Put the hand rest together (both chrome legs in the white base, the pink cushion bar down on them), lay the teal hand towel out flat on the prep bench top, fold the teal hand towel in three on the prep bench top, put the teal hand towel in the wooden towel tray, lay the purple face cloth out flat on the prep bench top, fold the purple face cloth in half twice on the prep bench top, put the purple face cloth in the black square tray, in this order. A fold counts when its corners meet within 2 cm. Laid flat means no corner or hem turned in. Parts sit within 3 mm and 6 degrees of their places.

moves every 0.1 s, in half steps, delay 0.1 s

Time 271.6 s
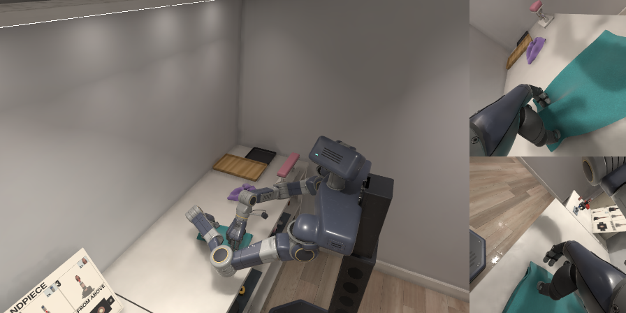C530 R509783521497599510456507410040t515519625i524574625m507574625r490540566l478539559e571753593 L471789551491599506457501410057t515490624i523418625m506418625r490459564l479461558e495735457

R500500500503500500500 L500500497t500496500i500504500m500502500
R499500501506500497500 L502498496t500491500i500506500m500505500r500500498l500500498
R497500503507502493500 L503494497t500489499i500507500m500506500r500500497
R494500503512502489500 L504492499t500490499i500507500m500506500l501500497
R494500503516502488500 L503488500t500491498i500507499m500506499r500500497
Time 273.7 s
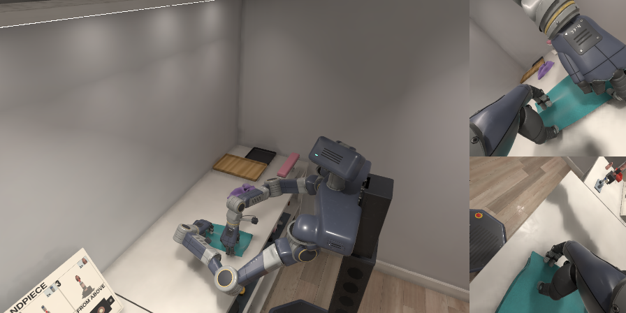C530 R506788525517593533458537417039t515519625i524574625m506573625r490540566l478539560e557743586 L472782536514594530457533416040t515481624i523426626m506425625r490459564l478461559e500745442

Rm500502501
hold
hold
R501504499
R499506496
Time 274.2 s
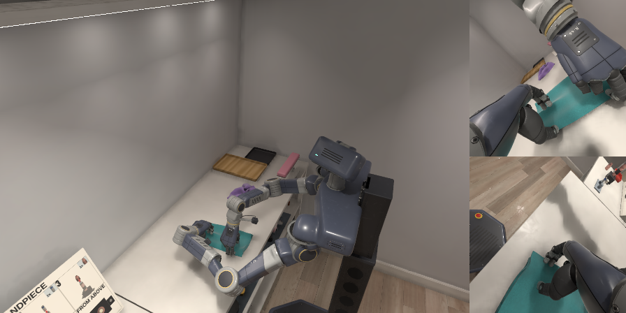C530 R506788525516593533458537417039t515519625i523573626m506573625r490540566l478539560e557744586 L472782536515594531458534416040t515481624i523426626m506425625r490459566l478461559e500745442

R495504488m500503501
R492502483i501504500
R491500478i501505500m500505501
R489500475
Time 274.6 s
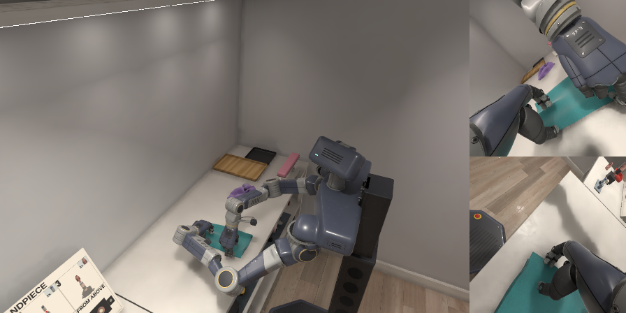C530 R505788522517593533458537417037t515519625i523572625m506572625r490540566l478539560e556743584 L472782536515594531458534416040t515481624i523426626m506425625r490459566l478461559e500745442

R489502475i501505500m500505501
R490502474m500505501
R491502475 L503498500
R494502478i500504501m500505501
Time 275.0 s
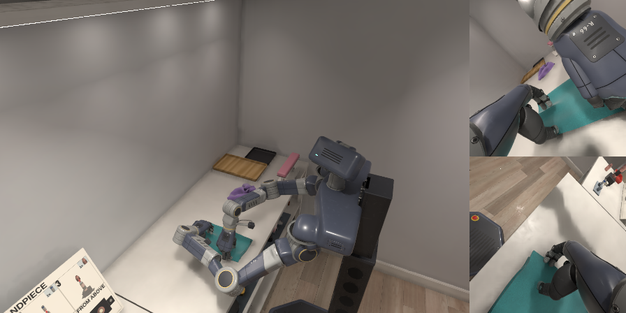C530 R502788517517593533458537417039t515519625i524574625m506574625r490540566l478539560e552742580 L472782536515594531458534416040t515481624i523426626m506425625r490459566l478461559e500745442

R495502486i500504501m500505501
R498502491
hold
R501504499
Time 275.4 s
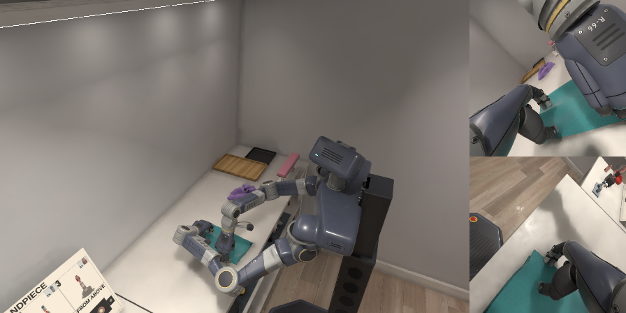C530 R500788514517593533458537417040t515520625i524574625m506575625r490540566l478539560e551741577 L472782536515594531458534416040t515481624i523426626m506425625r490459566l478461559e500745442

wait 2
R501498499m500504502
R501492499i500504501 L501498499
R503480500 L500496497
R504470502 L500494497
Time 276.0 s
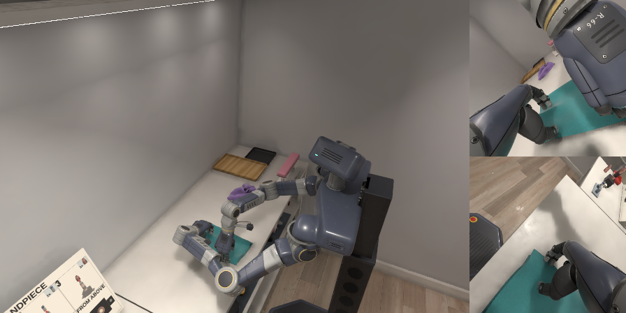C530 R500787514517593533458537417042t515520625i524577626m506577627r490540566l478539560e550741577 L472782535515594531458534416040t515481624i523426626m506425625r490459566l478461559e500745442

R509466513493502504500i500498500m500499499 L502496496501502499500
R513470526485502508500i500497500m500497499 L503496494
R516480539481502512500i500497500m500497499e544520555 L504496496
R518488543477504513500i500498499m500498499 L506496495500502500500
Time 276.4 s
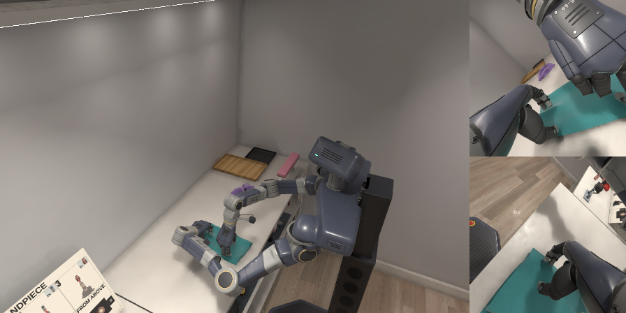C530 R502780518513596526456529415041t515519625i524576626m506576626r490540566l478539560e553741581 L472781534516594531457535417040t515481624i523426626m506425625r490459566l478461559e500745442

R520490544475504511500 L506498495501502499500
R523492544477504513500 L505498493503502500500
R523492544477504513500 L505498493503502500500
R523492544477502513500 L506498495
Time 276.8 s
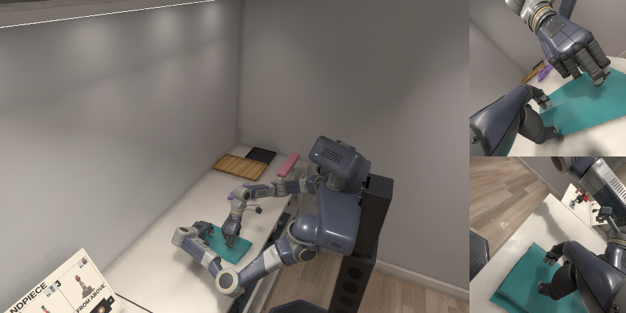C530 R506779527503600508451509413040t515519625i524574625m506575625r490540566l478539560e567749593 L472781533517593532456536418040t515481624i523426626m506425625r490459566l478461559e501745441

R520490544477502513500 L506500495501502499500
R515492543477504513500e569536513 L507500493
R506498540477504513500 L510502491501502499500
R497506535475502514500 L515504487503504497500
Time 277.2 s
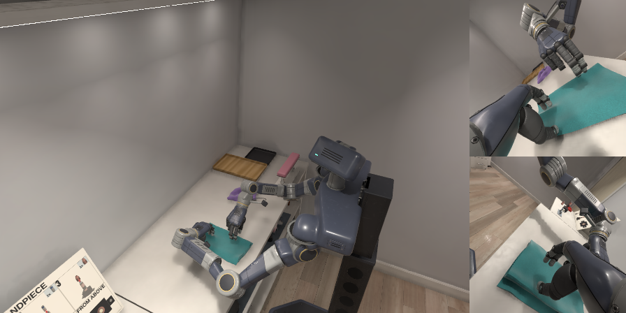C530 R509777536493599490449487415040t515519625i524574625m506575625r490540566l478539560e584759597 L474781532518593533455538419040t515481624i523426626m506425625r490459566l478461559e501746440

R486510532475502514500 L519504483506506497500e508506488
R480512532477502513500 L524504481504506499500
R479512530477502513500 L526506482503504497500
R479514530478504514500 L528508483504504496500
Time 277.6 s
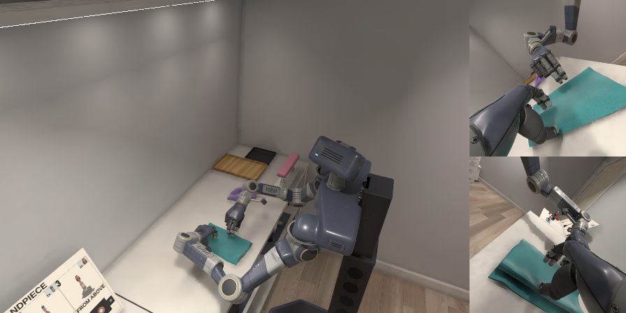C530 R505779542482594472451466420040t515519625i524574625m506575625r490540566l478539560e594766594 L478782528521591535453541422040t515481624i523426626m506425625r490459566l478461559e504748436

R480518526480502513500 L526510484503506497500
R483522520482502510500 L523512487503506497500
R487528512490502507500 L516518491
R493532504 L512522495
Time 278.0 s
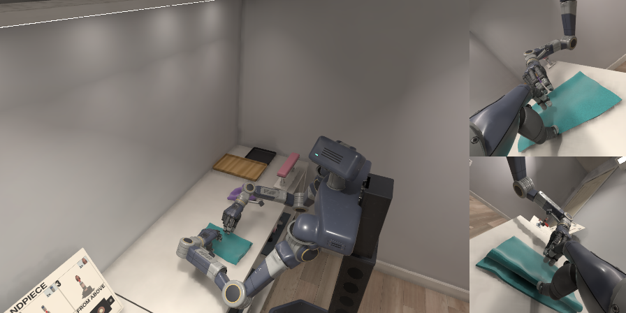C530 R500783547473587459453451427040t515519625i524574625m506575625r490540566l478539560e597770589 L483785525524590537451544425040t515481624i523426626m506425625r490459566l478461559e507752434

R496526501 L509518498
R500516500500500500500 L504510499
Rt500499500 L503506500
hold
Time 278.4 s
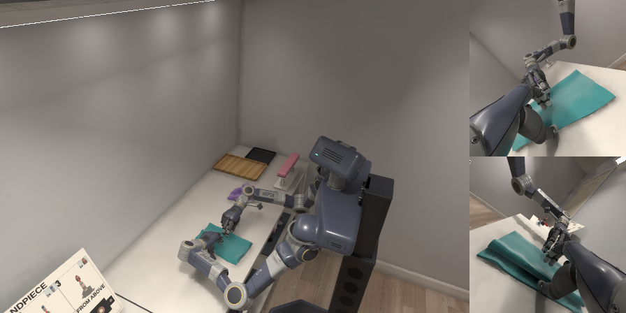C530 R499788547472586458453450427038t515522624i524574625m506575625r490540566l478539560e597772587 L484788524524590537451544425039t514479624i523426626m506425625r490459566l478461559e509754433

Rt500497500 L501506501500500500500
Rt500496500
R501504499t500495500 L503504500
L500504497t501504501
R504504502t500495501 L498504491
R505504506501498499500t500494501 L492504483500498500500t501505501e499494490
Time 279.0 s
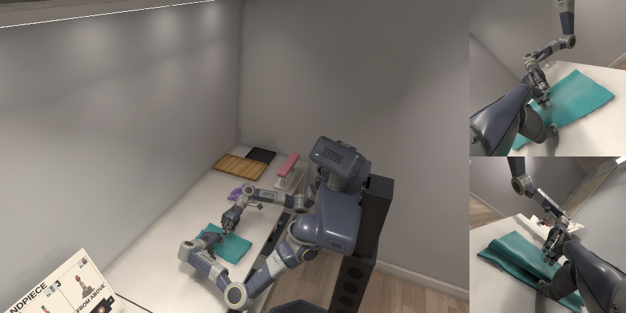C530 R499788547472587458453450427037t515522624i524574625m506575625r490540566l478539560e597772587 L484788524524590537451544425037t515477624i523426626m506425625r490459566l478461559e509754433

R505502509 L487502474499498501500t501505501
R507502510501498499500t499491501 L483502464497498503500t500506500
R506502513503498497500 L479502459t500507500
R508502515503496497500t499490501 L480500456497496500500
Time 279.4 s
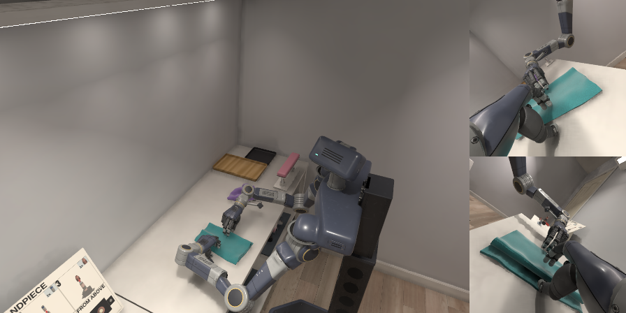C530 R500788549473587459454451426037t516522624i524574625m506575625r490540566l478539560e597771588 L481788518523590536451543424037t516478624i523426626m506425625r490459566l478461559e509753430

R508502515 L481500455497496500500t500507501
R508502515503498500500t499490501e501492513 L482500457t500506501
R509502513504498499500t499490501 L484500458497498503500
R508504512503498497500t499490501 L484500458e500488482
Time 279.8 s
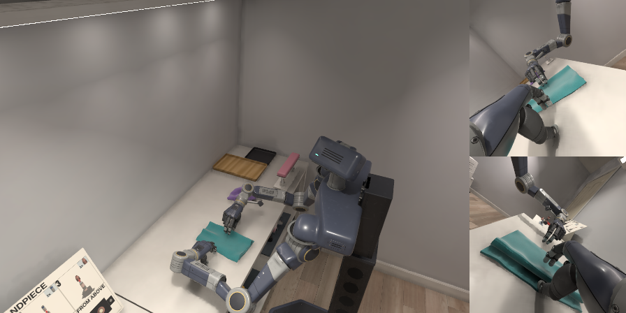C530 R501788552475588460455453424039t515521624i524574625m506575625r490540566l478539560e597770590 L476788508522591536453542422040t516481624i523426626m506425625r490459566l478461559e510752427

R508504512503496497500t499490501 L482500457496498501500
R506504513 L482502459497496500500t499505500
R506504513501498499500 L484502461499496501500
R508504515503498497500 L484502461497498503500
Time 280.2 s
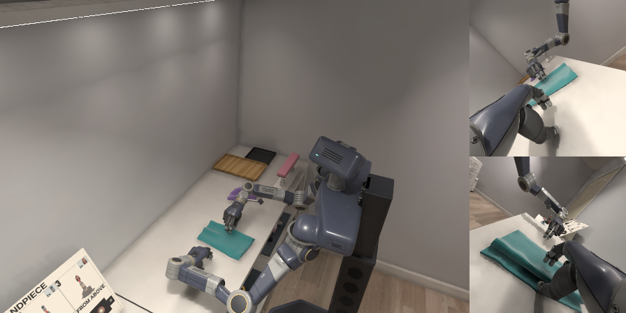C530 R502788555477589461456454423039t515520624i524574625m506575625r490540566l478539560e597769591 L472788499520592534454540420040t515481624i523426626m506425625r490459566l478461559e511750423

R508504515503498497500 L482502459
R506506516503496497500 L481502458497498500500
R506504516 L481504458497496500500e498486489
R506504516501498499500t500490500 L481504458497496503500t500504501
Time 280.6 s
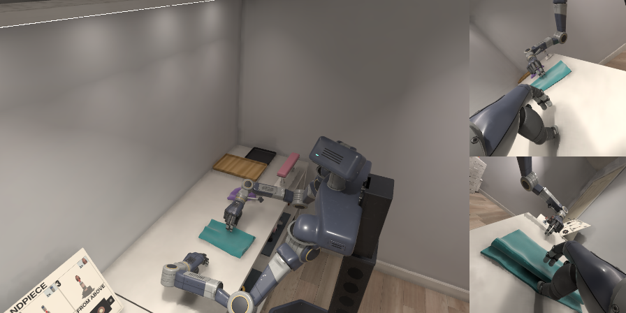C530 R503788557479590462457456421040t515520625i524574625m506575625r490540566l478539560e597768593 L468788490519593533455538419040t515481624i523426626m506425625r490459566l478461559e511749421

R508504515501498499500 L480502456
R508504515503498497500 L480502456499498501500t500506501
R506504513503498497500 L479502459497498500500
R506506513503498497500 L482502462496498501500
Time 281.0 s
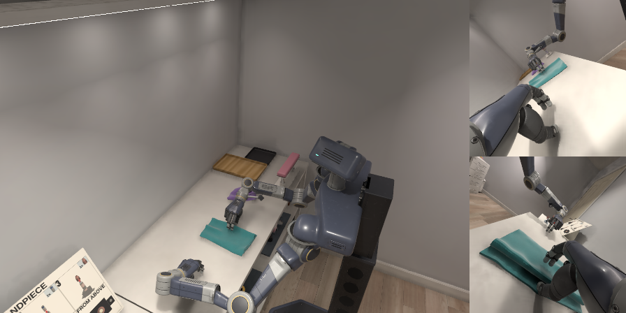C530 R504788560480591463458458420041t515518624i524574625m506575625r490540566l478539560e597767594 L463788481517593532456536418039t515479624i523426626m506425625r490459566l478461559e511746418

R507506510 L483502469t500507500
R505506509503498500500 L490502477499498501500
R505506506t500492501 L495502486
R504506504t499492501
